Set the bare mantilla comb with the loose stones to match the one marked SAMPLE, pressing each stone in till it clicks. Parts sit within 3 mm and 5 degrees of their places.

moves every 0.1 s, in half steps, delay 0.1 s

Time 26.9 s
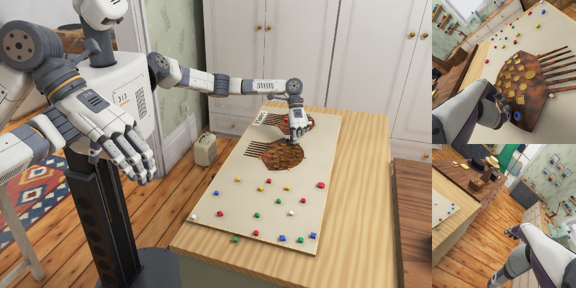C531 R457578366500600500592500461096t515488623i521606624m504606625r487607622l472604602e377586356 L576681550500600500495500600003t515466624i516441625m507455562r490457556l478459551e500633592

hold
R502500500
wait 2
L500504502t501493498i501506498
L500498502t501500500i500501500
L500484502t500502500i500498500
L498470498t500504500i500497500
L495464482500496500500
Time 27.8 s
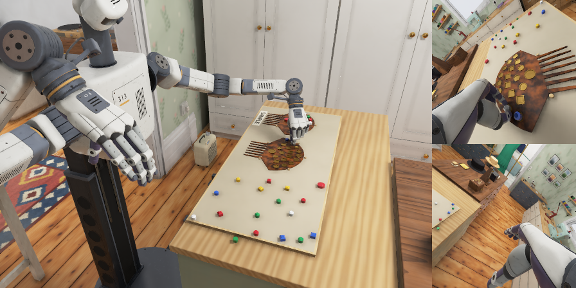C531 R457578366500600500592500461096t515488623i521606624m504606625r487607622l472604602e377586356 L576680550500600500496500600006t515468624i516439625m507455562r490457556l478459551e500632592

L487468465500492500500i500498500m500501503r500501502l500501502
L479478437500486500500t500501500i499498500m500500504r501503503l501503503e489498512
L473484417500484500500t500501500m499501508r500502506l501502505
L468492397500484500500m499500505r500501504
L463496389500484500500i500499500l500500503
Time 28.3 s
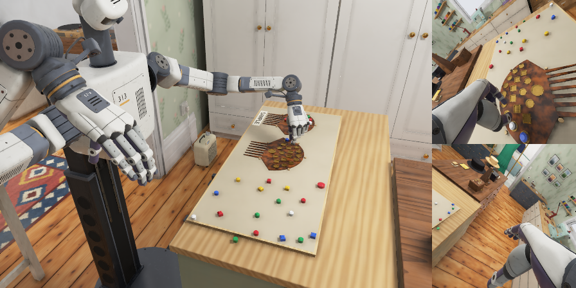C531 R457578366500600500592500461096t515488623i521606624m504606625r487607622l472604602e377586356 L571674538500600500487500599010t515471624i515435625m506456568r490460561l479461555e498632594

L461500383498484500500m500500502r500500502
L461500385498482500500m500500502r500500502l500500502
L461500385498482500500m500500502r500500502
L461500383500482500500m500500502r500500502l501500502
L463498385500484500500m500500502r500500502
